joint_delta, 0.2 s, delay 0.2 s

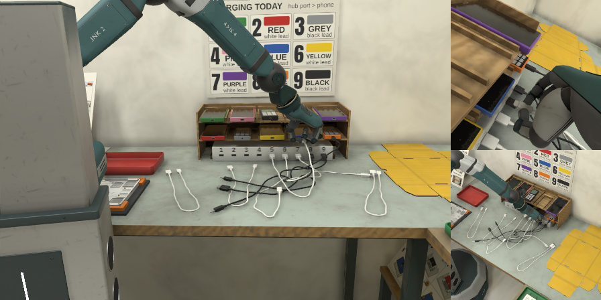R joints 77 41 93 10 33, 241 -631 882, 34 0 -94, -22 -97 -9, 0, tips 17 35 106, 19 55 107, 6 45 63. Torso joints 585. Base. Camera -742 -263 1178, 95 -14 -29, -15 -99 -3

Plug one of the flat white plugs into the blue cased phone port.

R490510480511501500t503520488i504482488m500500500
